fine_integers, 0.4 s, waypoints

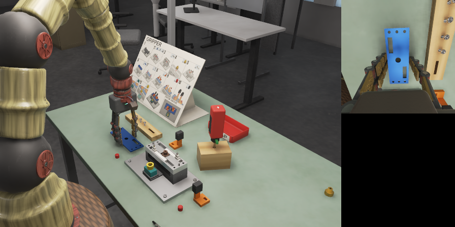R 498 293 28, -1 -1 -100, 99 -13 0, 57. Camera -100 -562 735, 60 61 -51, 71 -70 0
49789,29322,2845,23602,20699,-147,5748

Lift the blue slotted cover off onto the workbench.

49801,29298,2020,23613,20731,-76,7266
